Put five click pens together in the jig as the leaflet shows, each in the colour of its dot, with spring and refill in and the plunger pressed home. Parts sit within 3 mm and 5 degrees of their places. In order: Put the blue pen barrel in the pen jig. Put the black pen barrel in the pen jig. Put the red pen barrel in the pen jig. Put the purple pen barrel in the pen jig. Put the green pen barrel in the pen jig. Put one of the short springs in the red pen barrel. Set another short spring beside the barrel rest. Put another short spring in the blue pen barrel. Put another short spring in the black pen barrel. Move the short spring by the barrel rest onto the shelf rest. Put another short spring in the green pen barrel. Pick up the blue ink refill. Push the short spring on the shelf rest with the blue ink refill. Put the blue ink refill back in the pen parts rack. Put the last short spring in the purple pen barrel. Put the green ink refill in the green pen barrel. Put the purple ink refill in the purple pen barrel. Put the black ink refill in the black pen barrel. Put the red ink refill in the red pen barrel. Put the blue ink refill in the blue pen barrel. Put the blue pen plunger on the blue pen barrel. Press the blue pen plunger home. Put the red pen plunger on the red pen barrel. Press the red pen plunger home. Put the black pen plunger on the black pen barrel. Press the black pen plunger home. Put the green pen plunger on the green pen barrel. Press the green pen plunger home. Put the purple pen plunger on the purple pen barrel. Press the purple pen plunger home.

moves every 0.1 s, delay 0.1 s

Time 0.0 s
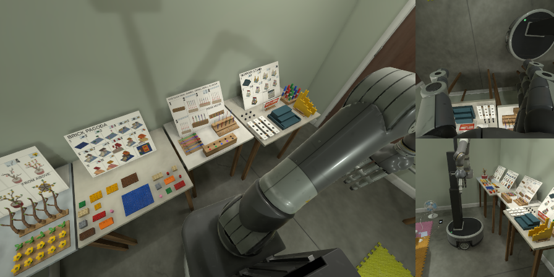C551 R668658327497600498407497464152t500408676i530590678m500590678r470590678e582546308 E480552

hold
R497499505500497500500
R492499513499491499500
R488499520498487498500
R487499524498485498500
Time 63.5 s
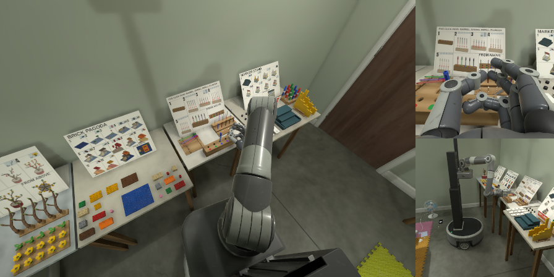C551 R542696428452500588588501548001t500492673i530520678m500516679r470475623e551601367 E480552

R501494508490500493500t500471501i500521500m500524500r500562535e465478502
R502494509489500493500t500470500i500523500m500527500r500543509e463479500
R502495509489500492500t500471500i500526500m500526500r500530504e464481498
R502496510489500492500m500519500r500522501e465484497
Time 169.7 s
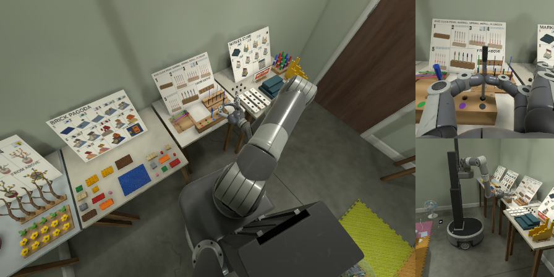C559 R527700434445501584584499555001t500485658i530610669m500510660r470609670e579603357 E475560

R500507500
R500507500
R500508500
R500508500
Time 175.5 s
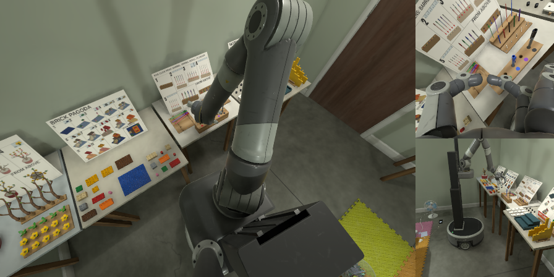C559 R488681408490572569590536475007t500483658i530622659m500514660r470625657e533541340 E475560

R478502504488508502500
R479503504487508502500
R480502504488508503500
R483503504489507502500
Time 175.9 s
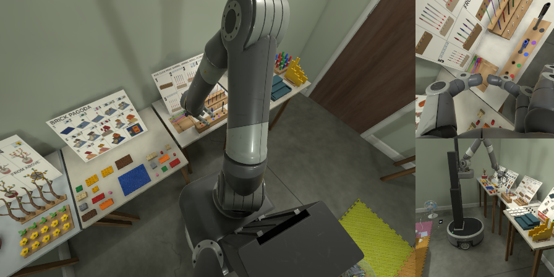C559 R479682409495583555584534457007t500483658i530622659m500514660r470625657e520538337 E475560

R486503504491506502500
R487504504492505502500e494506506
R486507505491506502500e508513518
R484511508489507502500e514520527
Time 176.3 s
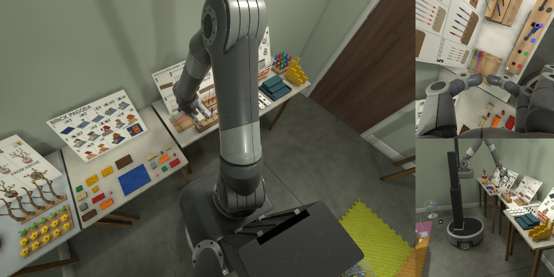C559 R472683410496590543578530444007t500483658i530622659m500514660r470625657e512539337 E475560

R480515511488508503500e513527532
R477519513488508503500
R477524514488508503500
R478530515488508504500
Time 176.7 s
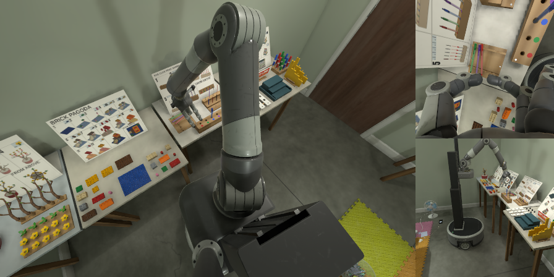C559 R463690414497596527569522431007t500483658i530622659m500514660r470625657e517551350 E475560

R481535515490507503500
R486537514492506502500
R491535510495504502500
R497532507498502502500
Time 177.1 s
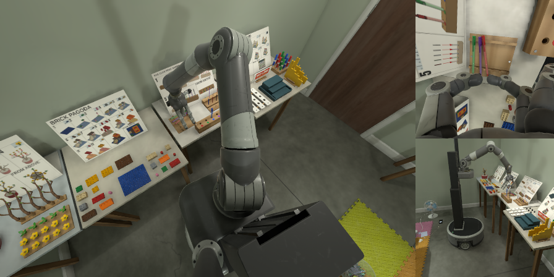C559 R454705420496599512560512421007t500483658i530622659m500514660r470625657e516570364 E475560

R499527503499501501500
R500523501
R500515500
hold
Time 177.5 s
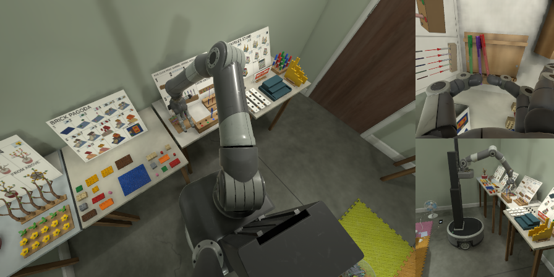C559 R453717421495600508559510420007t500483658i530622659m500514660r470625657e514581369 E475560

R501500500
hold
hold
hold
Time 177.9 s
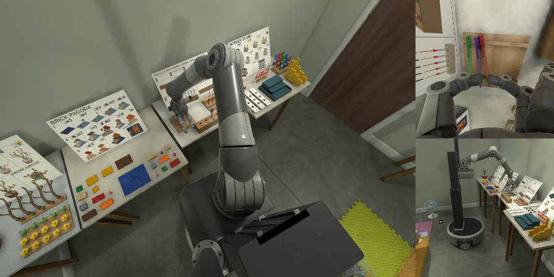C559 R454719421494599509559511420007t500483658i530622659m500514660r470625657e514582369 E475560

hold
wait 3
R500503500
R501506501499500499500
R501508500
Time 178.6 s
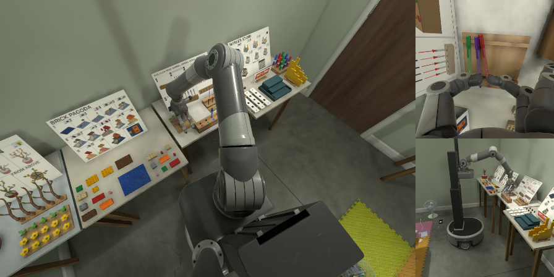C559 R454720422495599509559510420007t500483658i530622659m500514660r470625657e514582369 E475560

R500507500499500499500
R501507499
R501507500499501499500
R501507501
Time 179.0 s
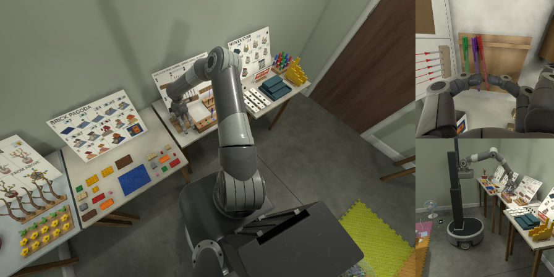C559 R454723421496600507559508419007t500483658i530622659m500514660r470625657e513585370 E475560

R500507500499500500500
R501506498
R503505497
R503504495
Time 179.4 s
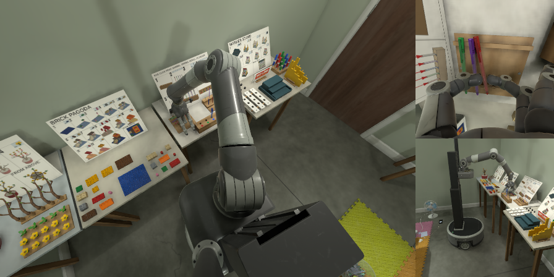C559 R455726421497600506558507419007t500483658i530622659m500514660r470625657e513588371 E475560

R503503494
R504504494
R504505495t500499501
R503505496
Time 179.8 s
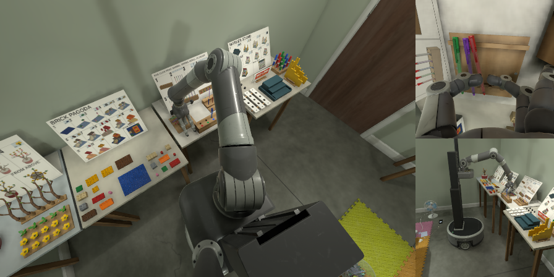C559 R456727419496600506558507419007t500484657i530622659m500514660r470625657e513587371 E475560

R502505496
Rt500497503
hold
Rt500497504
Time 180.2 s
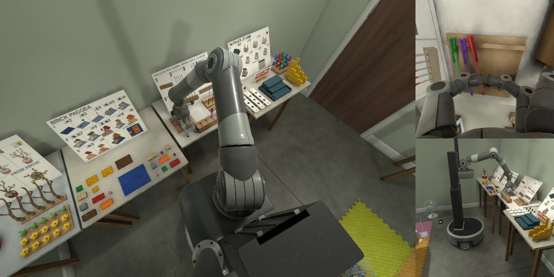C559 R456727419496600507558508419007t500484656i530622659m500514660r470625657e513586371 E475560

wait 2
Rt500497504
Rt500497504
Rt500497505
hold
Rt500496505
R501503499
R500500499499500499500
R499499501
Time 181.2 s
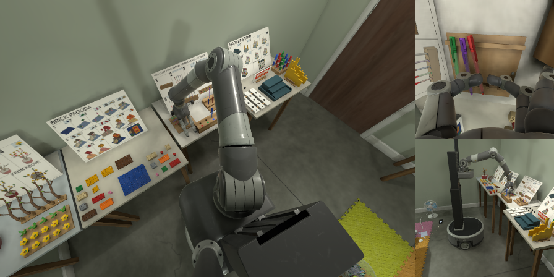C559 R456726418496600506558507419007t500484658i530622659m500514660r470625657e514585371 E475560

R497499503499500499500t500496503
R496499505
R496500506t500497501
R497503504
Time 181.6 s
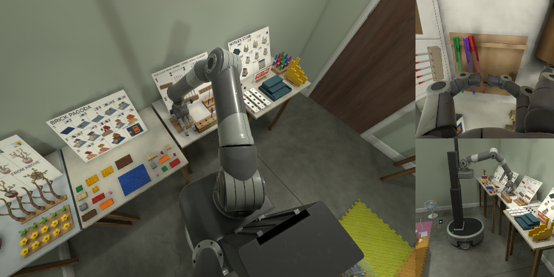C559 R455725420497600505558506419009t500482660i530622659m500514660r470625657e513586371 E475560

R498505503t500499500
R498506502
R499507501t500498501
R500506500t500498502
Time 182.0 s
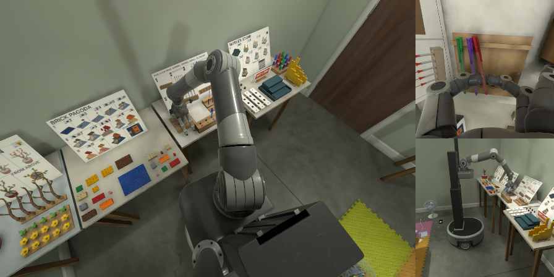C559 R455726421497600505558506419008t500483658i530622659m500514660r470625657e512588371 E475560

hold
Rt500497503
hold
Rt500496504
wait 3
Rt500496505
hold
R502504497
R503504495
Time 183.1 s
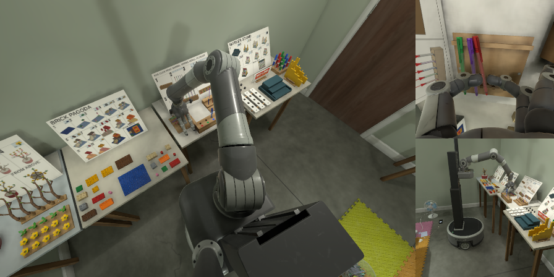C559 R454727421497600506558506419007t500484657i530622659m500514660r470625657e512588371 E475560

R504504493t500496505
R505505492
R505505493
R505506493t500499503
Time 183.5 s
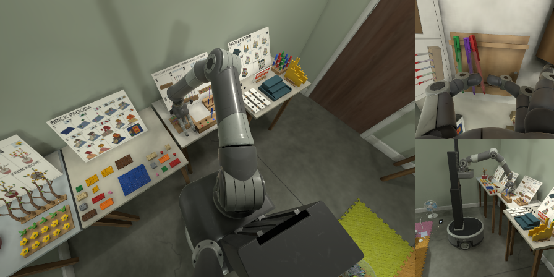C559 R455726419497600506558507419009t500481659i530622659m500514660r470625657e513586371 E475560

R503503494
R502501495t500499502
R501498498
R501496499t500500501
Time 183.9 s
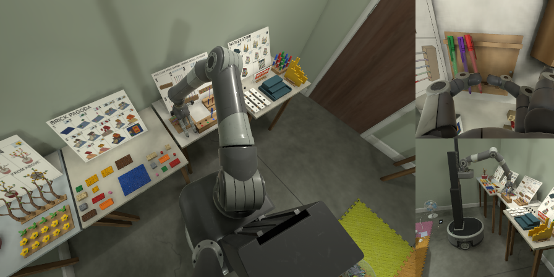C559 R457726417497600506558506419009t500481660i530622659m500514660r470625657e513584370 E475560

R501496500t500501499
Rt500502497
hold
hold
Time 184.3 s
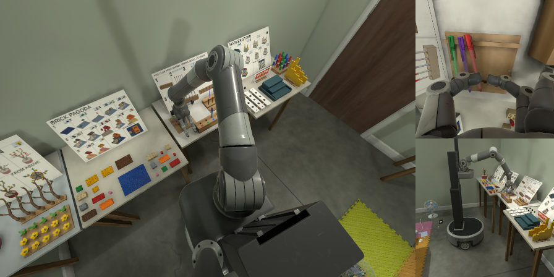C559 R457724417497600505558506419009t500482659i530622659m500514660r470625657e514584370 E475560

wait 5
R500500501t500498500m500502500
R499499503m500503500
R498499505
R497500505
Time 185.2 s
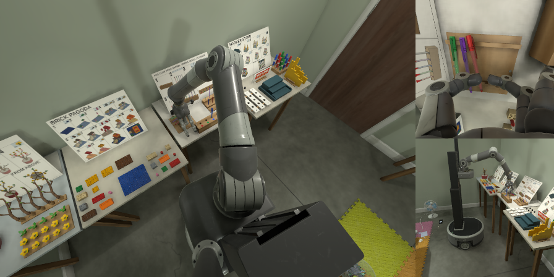C559 R457724418497600505558506419011t500482658i530622659m500516660r470625657e514584370 E475560

R496501505
R496501505
R498503503
R499505501
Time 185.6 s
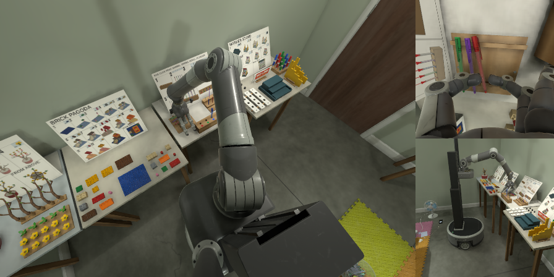C559 R456725420497600505558506419012t500481658i530622659m500517660r470625657e513586370 E475560

R499505500
R499504501
R500503501
R500503500
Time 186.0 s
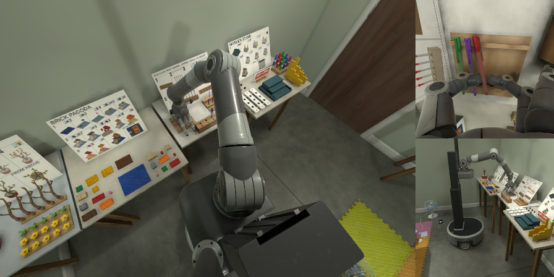C559 R455727420497600505558506419012t500481658i530622659m500517660r470625657e513588371 E475560

hold
Rt500499500
hold
hold
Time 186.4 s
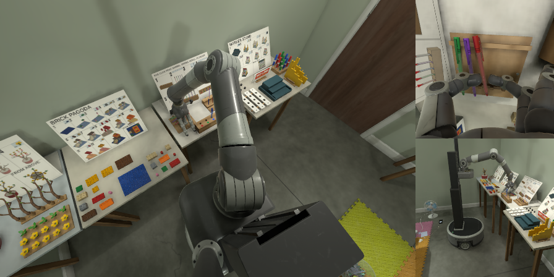C559 R455727420497600506558506419012t500482657i530622659m500517660r470625657e513588371 E475560

Rt500498501
hold
hold
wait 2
R500501499t500504501i500502498m500495500
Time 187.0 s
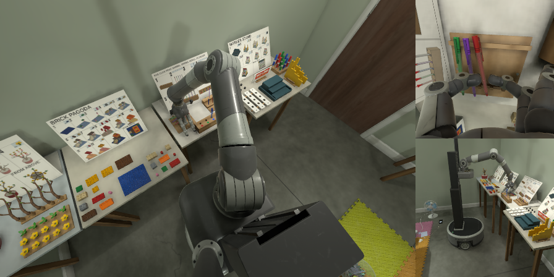C559 R455727420497600505558506419013t500481657i530622659m500517660r470625657e512588371 E475560

R500502498
R500502498t500504501m500495500
R501502498t500504500m500495500
R501502499t500503500m500495500
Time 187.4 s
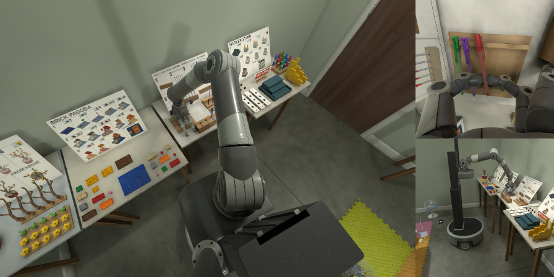C559 R455727420497600505558506419005t500485658i530622660m500513660r470625657e512588371 E475560

R501502500t500501500m500498500
Rt500500499i500502498m500498498r500499501
Rt500501498i500498501m500496497r500495504
Ri500495504r500492506
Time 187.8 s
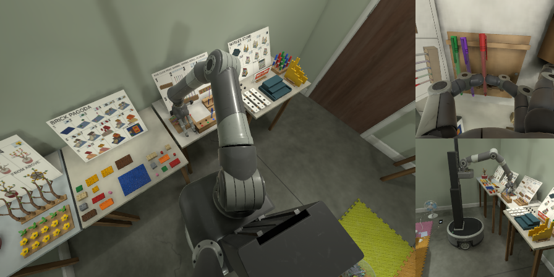C559 R455728419497600505558506419002t500486658i530621660m500511661r470625657e512588371 E475560

Rt500502499i500494504m500495498r500493506
Ri500496503r500492506
Ri500497502r500492506
R499501501500500500500t500503499i500498502r500492506
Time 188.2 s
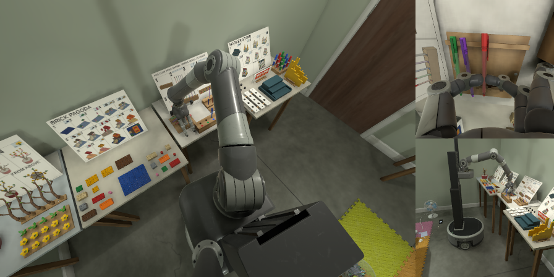C559 R456728419498600505558505419001t500485657i530614666m500510660r470617664e512588371 E475560

Rr500492505
hold
R500502500i500498501r500496502
R500501500r500494504
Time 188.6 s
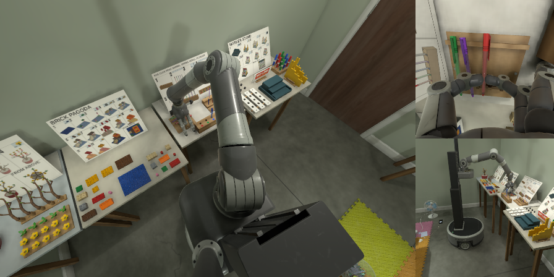C559 R455728419498600504558504419001t500486657i530613667m500510660r470611668e512588371 E475560

R500498501i500497502r500492505
R500495501i500495503
R500492501i500495503r500495503
R500491500r500497502
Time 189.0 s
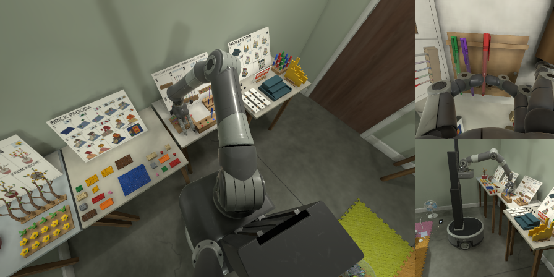C559 R456727419498600504558504419001t500486657i530610669m500510660r470606671e513587371 E475560

R500491500i500496502r500498501
R500491500
Ri500496502r500499500
Ri500496502r500499500
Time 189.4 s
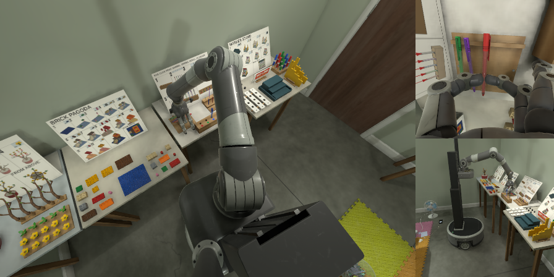C559 R456723419498600505558505419001t500486657i530605671m500510660r470602673e514584370 E475560

hold
hold
R500488500
R499476500
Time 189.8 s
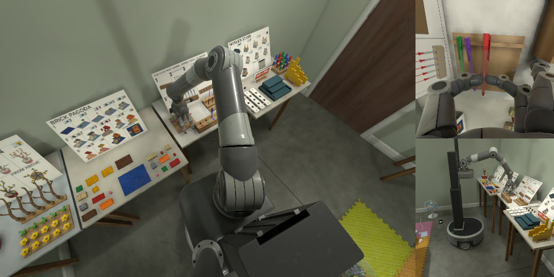C559 R456722419498600505558505419001t500486657i530601673m500510660r470601673e514584370 E475560

R499468500
R501467499502499499500
R503469496506497496500
R506472493509495494500
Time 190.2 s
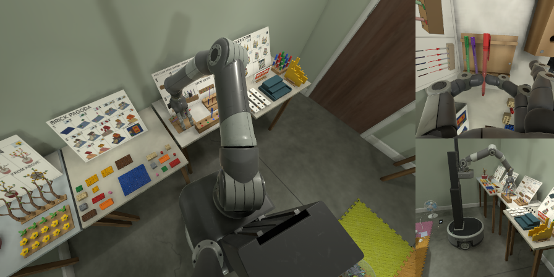C559 R455710419498600507559507419001t500486657i530601673m500510660r470601673e515575366 E475560

R506478493510495493500
R508484494511495493500
R508489494512495493500
R507491494512495492500
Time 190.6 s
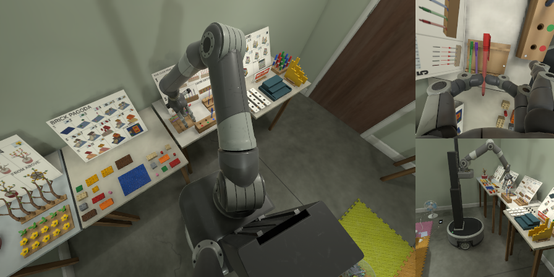C559 R459700417506597522566513426001t500486657i530601673m500510660r470601673e509561358 E475560

R507492495511495492500
R507492496511495493500
R508493496511495493500
R507493496512495493500
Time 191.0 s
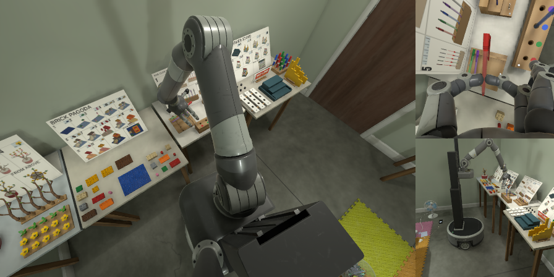C559 R462697416513592537572517433001t500486657i530601673m500510660r470601673e499553349 E475560

R508494495512495492500
R510494494512495492500
R511494495512495493500
R511494496512495493500
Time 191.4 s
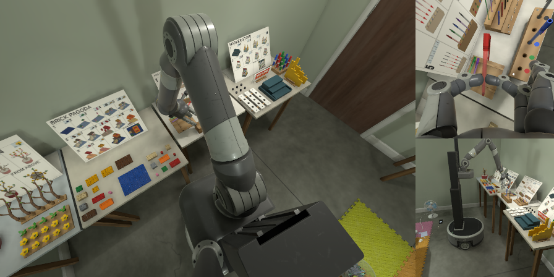C559 R466693414519581556580520443001t500486657i530601673m500510660r470601673e490550342 E475560

R512495496511495493500
R512497496511495493500
R512498496512495493500
R512500495512495493500
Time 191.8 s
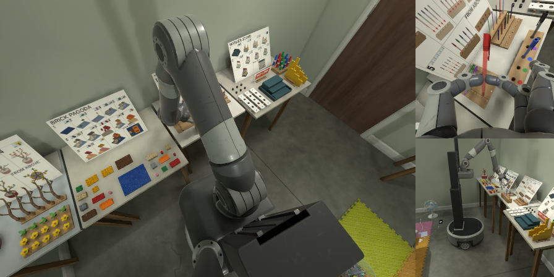C559 R472690413521568570586521454001t500486657i530601673m500510660r470601673e485551340 E475560

R512501494512495493500
R513502495512495493500
R514503496512495493500
R514504497512495492500
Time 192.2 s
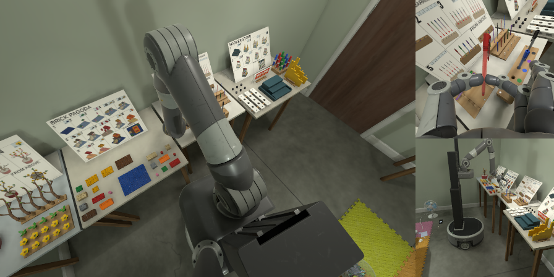C559 R477689411521553582592519465001t500486657i530601673m500510660r470601673e478556341 E475560

R513504497512495492500e480528509
R513505496512495493500e480531508
R514506496512495493500
R514507496512496493500
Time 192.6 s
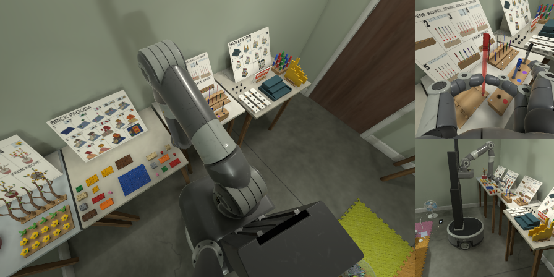C559 R482690410518535592596514475001t500486658i530601673m500509659r470601673e470567344 E475560

R512508496513496493500
R511509496513495493500
R509510496512495493500
R507510497511496494500
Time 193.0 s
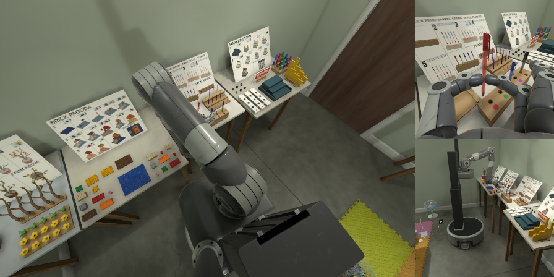C559 R487693408513517598599507485000t500486658i530601673m500509659r470601673e460584345 E475560

R505512498509497495500
R503515499508497496500
R502516499506498497500e491535498
R502514500504499497500
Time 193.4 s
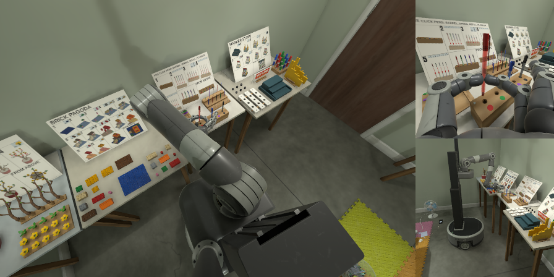C559 R489698407508502600600501492000t500486658i530601673m500509659r470601673e452603343 E475560

R501508500
hold
hold
hold
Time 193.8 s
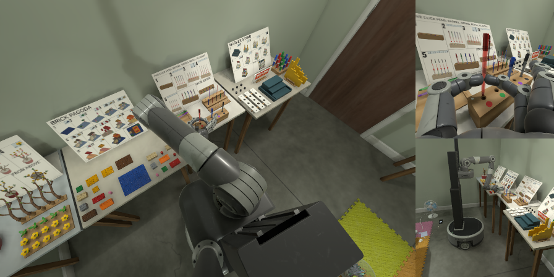C559 R489702407507498600600499493000t500486658i530601673m500509659r470601673e450611343 E475560

hold
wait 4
R501503500
R502505500
R502506500
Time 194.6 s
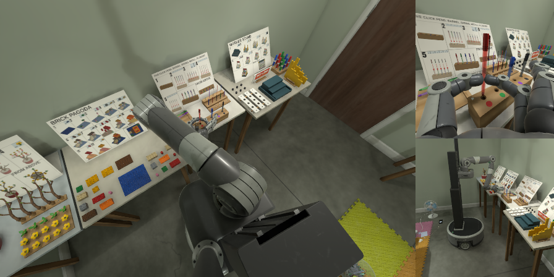C559 R489702407507499600600499493000t500486658i530601673m500509659r470601673e450611343 E475560

R501507500
R500508500
R499508500
R500507500
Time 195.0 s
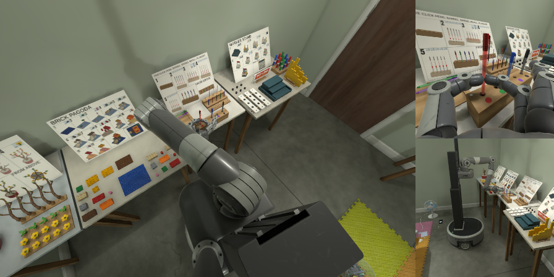C559 R490705407507499600600499493000t500486658i530601673m500509659r470601673e450615343 E475560

R500507500
R500507500
R501507499
R501508499e502508502
